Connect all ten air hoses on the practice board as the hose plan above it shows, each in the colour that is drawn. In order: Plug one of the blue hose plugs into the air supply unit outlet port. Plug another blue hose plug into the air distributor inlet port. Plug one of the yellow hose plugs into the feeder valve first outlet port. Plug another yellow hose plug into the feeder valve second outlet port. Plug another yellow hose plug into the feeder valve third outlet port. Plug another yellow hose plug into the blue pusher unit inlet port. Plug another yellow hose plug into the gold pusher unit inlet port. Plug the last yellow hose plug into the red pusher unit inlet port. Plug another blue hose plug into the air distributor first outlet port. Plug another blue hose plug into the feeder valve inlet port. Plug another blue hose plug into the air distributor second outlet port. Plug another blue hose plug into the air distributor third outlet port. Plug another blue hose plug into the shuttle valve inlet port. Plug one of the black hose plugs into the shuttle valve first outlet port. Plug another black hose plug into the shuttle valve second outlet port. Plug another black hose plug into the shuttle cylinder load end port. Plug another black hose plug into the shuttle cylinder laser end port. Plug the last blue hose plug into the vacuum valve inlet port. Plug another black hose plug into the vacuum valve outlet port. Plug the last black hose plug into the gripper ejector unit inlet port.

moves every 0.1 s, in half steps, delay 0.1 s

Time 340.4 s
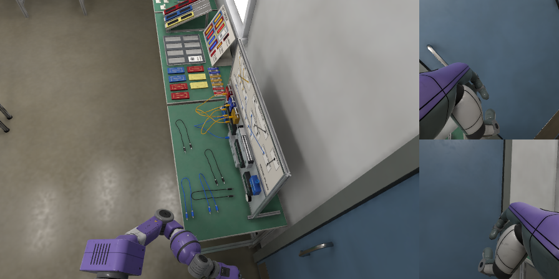C559 R561818158573561530567443453009t518530606i518564608m506544574r490540566e444816121 L557835270535594496407535513011t517471607i518435608m507456574r490459566e474829330

B506492532
B507490539
B509489547
B511488554
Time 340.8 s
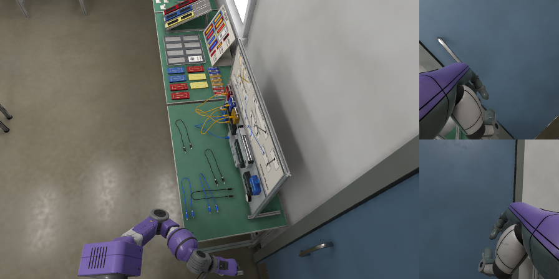C559 R572818169569561538572443461009t518530606i518564608m506544574r490540566e462816118 L555835280535594499406535503011t517471607i518435608m507456574r490459566e465829330

B512487559
B512485564
B513484570
B514483575
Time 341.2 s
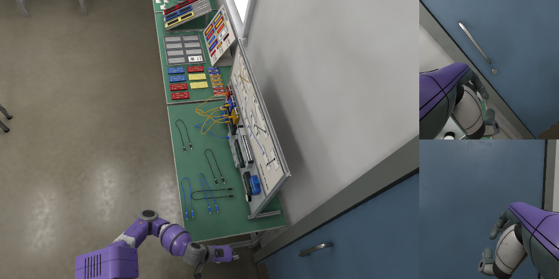C559 R585818186562562548577443473009t518530606i518564608m506544574r490540566e482816119 L551835293535594505407535488011t517471607i518435608m507456574r490459566e456829328

B515483577
B516482579
B516482582
B516482581
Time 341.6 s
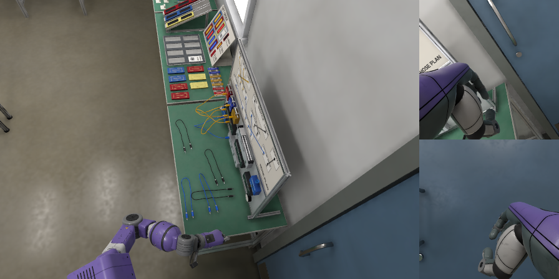C559 R599818216549562562582443492009t518530606i518564608m506544574r490540566e515816126 L541835312532594513413535466011t517471607i518435608m507456574r490459566e440829323

B516482583
B516482580
B516482581
B515483577
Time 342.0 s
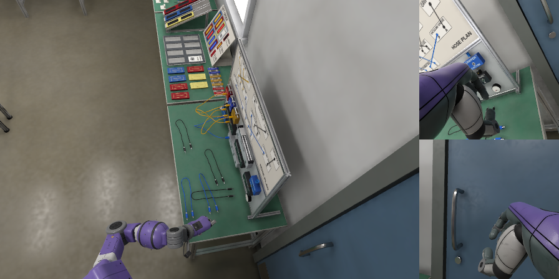C559 R606818253530562573581443515009t518530606i518564608m506544574r490540566e554816146 L524835329528594521425535443011t517471607i518435608m507456574r490459566e422829311

B514484572
B513484568
B512485563
B511487557
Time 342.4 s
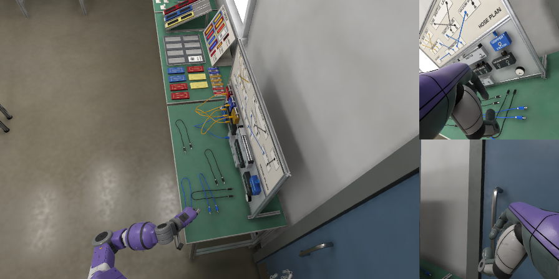C559 R604818283514562578576443532009t518530606i518564608m506544574r490540566e576816166 L507835339522594527439535428011t517471607i518435608m507456574r490459566e412829299

B510489552
B508490544
B507491538
B506493530
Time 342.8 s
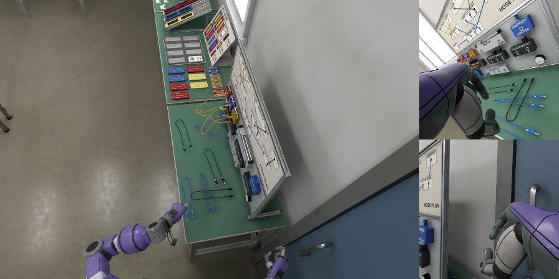C559 R600818301503562579571443542009t518530606i518564608m506544574r490540566e586816179 L496835344518594530450535421011t517471607i518435608m507456574r490459566e408829293

B504495521
B502497513
hold
hold
